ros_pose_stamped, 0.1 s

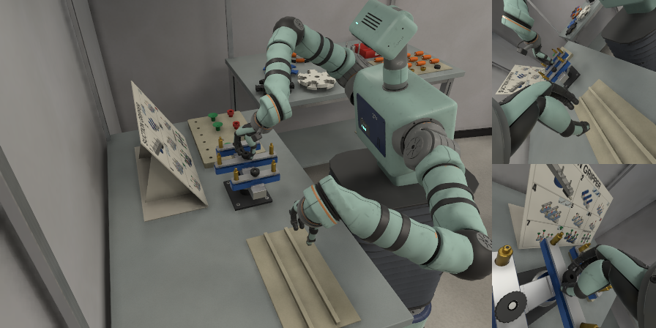R 510 9 130, 0 0 -100, 62 -78 0, 24, tips 12 20 104, 18 58 105, 2 57 106. L 442 357 139, 0 0 -100, -13 99 0, 36, tips 13 -15 104, 18 -64 105, 3 -63 105. Base. Camera 656 911 750, -13 -80 -58, -98 18 -3
right_pose: {position: {x: 0.5096, y: 0.0094, z: 0.1296}, orientation: {x: -0.944, y: -0.330, z: -0.001, w: 0.002}}
right_gripper: {position: 0.0245}
right_thumb: {thumb_x: 0.0124, thumb_y: 0.0205, thumb_z: 0.1044}
right_index: {index_x: 0.0181, index_y: 0.0583, index_z: 0.1054}
right_middle: {middle_x: 0.0022, middle_y: 0.0569, middle_z: 0.1056}
left_pose: {position: {x: 0.4418, y: 0.3566, z: 0.1392}, orientation: {x: -0.065, y: 0.998, z: -0.001, w: 0.002}}
left_gripper: {position: 0.0357}
left_thumb: {thumb_x: 0.0127, thumb_y: -0.0150, thumb_z: 0.1043}
left_index: {index_x: 0.0179, index_y: -0.0635, index_z: 0.1051}
left_middle: {middle_x: 0.0031, middle_y: -0.0632, middle_z: 0.1050}
base: {forward: 0.0000, left: 0.0000, turn_left: 0.000}

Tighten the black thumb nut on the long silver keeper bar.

right_pose: {position: {x: 0.5096, y: 0.0096, z: 0.1298}, orientation: {x: -0.944, y: -0.331, z: 0.000, w: 0.002}}
right_gripper: {position: 0.0347}
right_thumb: {thumb_x: 0.0124, thumb_y: 0.0160, thumb_z: 0.1044}
right_index: {index_x: 0.0180, index_y: 0.0626, index_z: 0.1056}
right_middle: {middle_x: 0.0032, middle_y: 0.0649, middle_z: 0.1046}
left_pose: {position: {x: 0.4416, y: 0.3564, z: 0.1394}, orientation: {x: -0.065, y: 0.998, z: 0.000, w: 0.003}}
left_gripper: {position: 0.0359}
left_thumb: {thumb_x: 0.0129, thumb_y: -0.0148, thumb_z: 0.1043}
base: {forward: 0.0000, left: -0.0001, turn_left: 0.000}
